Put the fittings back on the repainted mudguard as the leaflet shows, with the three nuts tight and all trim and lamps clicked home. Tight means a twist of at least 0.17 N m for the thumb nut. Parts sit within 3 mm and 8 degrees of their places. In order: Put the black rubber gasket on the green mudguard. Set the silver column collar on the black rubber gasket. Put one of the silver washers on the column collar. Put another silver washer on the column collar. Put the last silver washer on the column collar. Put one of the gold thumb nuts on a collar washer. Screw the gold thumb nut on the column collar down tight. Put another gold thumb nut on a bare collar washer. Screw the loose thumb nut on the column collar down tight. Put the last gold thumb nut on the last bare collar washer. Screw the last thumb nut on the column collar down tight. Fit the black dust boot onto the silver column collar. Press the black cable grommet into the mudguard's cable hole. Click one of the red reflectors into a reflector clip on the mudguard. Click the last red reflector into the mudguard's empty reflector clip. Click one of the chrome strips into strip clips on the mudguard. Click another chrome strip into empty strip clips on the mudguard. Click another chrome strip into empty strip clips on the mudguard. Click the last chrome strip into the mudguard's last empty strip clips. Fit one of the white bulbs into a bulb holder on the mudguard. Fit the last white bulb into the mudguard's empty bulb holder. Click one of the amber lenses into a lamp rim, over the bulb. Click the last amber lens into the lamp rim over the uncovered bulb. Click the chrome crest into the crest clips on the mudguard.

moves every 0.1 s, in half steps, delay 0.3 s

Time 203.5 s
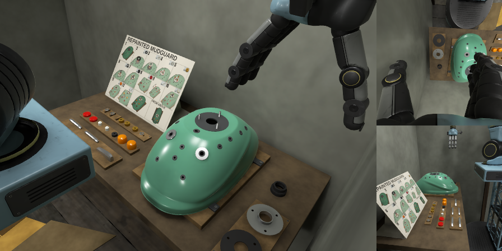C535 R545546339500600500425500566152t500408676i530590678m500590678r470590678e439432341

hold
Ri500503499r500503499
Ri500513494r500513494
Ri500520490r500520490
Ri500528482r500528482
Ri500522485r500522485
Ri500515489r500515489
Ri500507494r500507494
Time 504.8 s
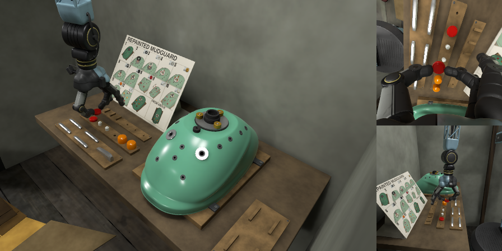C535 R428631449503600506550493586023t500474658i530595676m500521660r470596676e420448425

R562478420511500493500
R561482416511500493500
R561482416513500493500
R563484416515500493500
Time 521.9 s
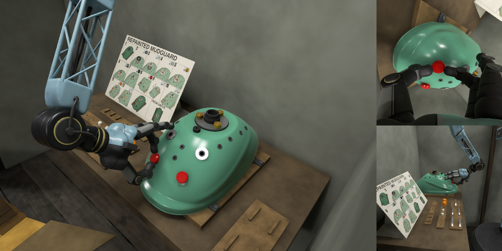C535 R486626386564562545512434574023t500474658i530595676m500520660r470595676e453491424

R507502503t500506497m500490495
R507504503
R507506505t500507497m500489495r500501500
R507506505t500508496i500501500m500487493
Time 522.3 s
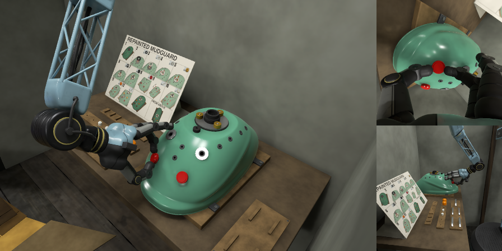C535 R486627387564562544512434574023t500474658i530594676m500520661r470593677e452490424

R505506505t500509496m500485493
R505506505t500510495m500483491
Rt500511495m500481490
Rt500512495m500479489
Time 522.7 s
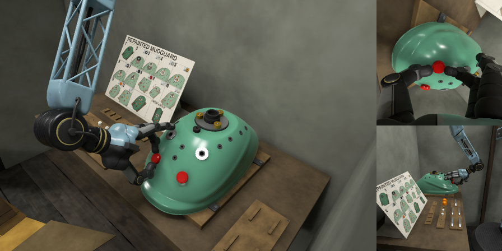C535 R487627387564562544512434574024t500474658i530594676m500521660r470594676e453490424

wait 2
R501502504t500509496i500499500m500483492
R497498503t500507497m500486494
R494494499t500506498m500489495
R491492496t500505498m500491496
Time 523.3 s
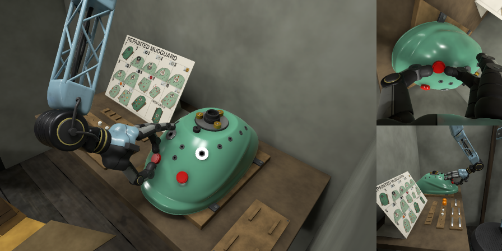C535 R487627387564563544513434574024t500474658i530595676m500521660r470595676e453490424

R488490494m500493496
R488490492t500504497i500501500m500495497
R493494495t500503499i500503499m500499500r500503499
Ri500505498m500500501r500505498
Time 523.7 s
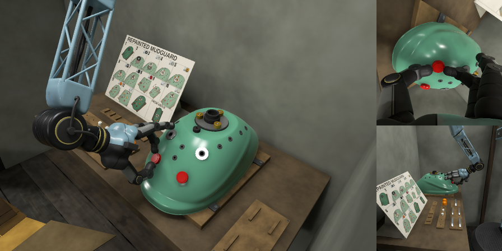C535 R486626386564563544512434574017t500475658i530594676m500515658r470595676e453490424

Rt500501502i500530481m500500503r500530481
Rt500504501m500498502
Rt500505501m500497502
Rt500506500m500495500
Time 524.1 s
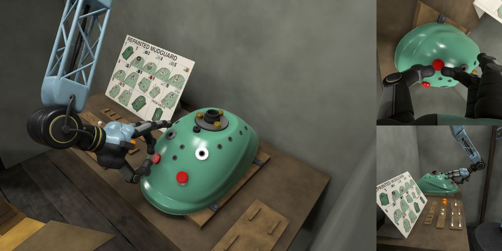C535 R484625386564562544512434574012t500479657i530598675m500514658r470598675e452490424

Rt500505500m500495500
Rt500505500m500495500
R498498498t500499500m500505500
R481490498t500495500m500510500
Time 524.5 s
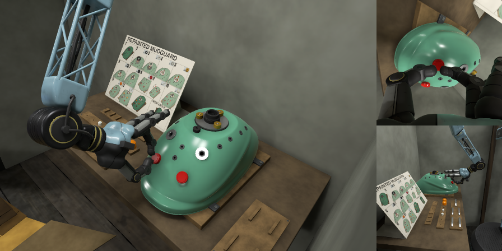C535 R484625386564562544512434574003t500484658i530624657m500510660r470624657e452490424

R459482499500500502500t500492500m500512500
R432486509499500504500
R414492520497500507500
R404498530496502509500
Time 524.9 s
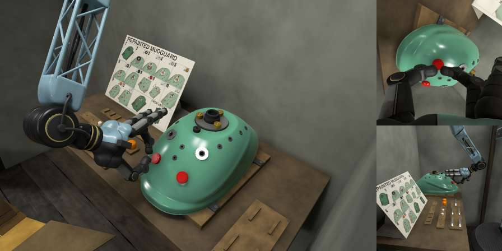C535 R482624386564563545512434574008t500483658i530625657m500514660r470624657e452489424

R400504537494502512500
R401508541495502513500
R402510545493504516500
R404512548492504518500
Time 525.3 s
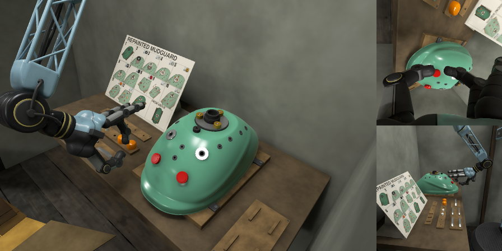C535 R462622390561567543517437576018t500478658i530625657m500520660r470624657e443485428

R408512554492504518500
R414516563492506520500
R416518571491506523500
R418516572491506525500e496448493
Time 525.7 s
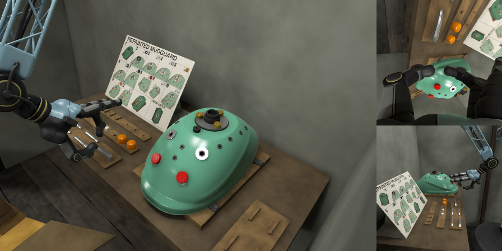C535 R441625400554576537526443578019t500478658i530625657m500520660r470624657e432477431

R419516570491508525500e498458492
R426516572489508525500e500462492
R429518576488508527500
R434522581488510527500
